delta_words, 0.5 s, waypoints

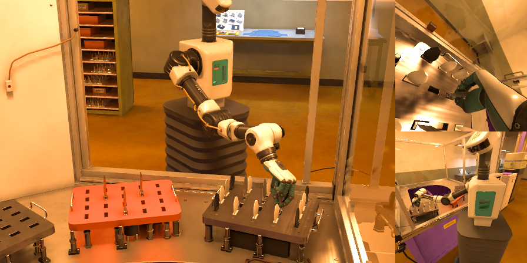R 266 746 1349, -14 96 -25, 81 -3 -58, 2, tips 15 36 124, 24 52 126, 6 54 125, -10 43 56, -22 42 51. Base. Camera 879, 0 35 94, 100 0 0

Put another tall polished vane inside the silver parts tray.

R right 1 down 3 near 1 tipaway 0 close 2t501510497i499495498m500496498r500500500l501499501 B500500500
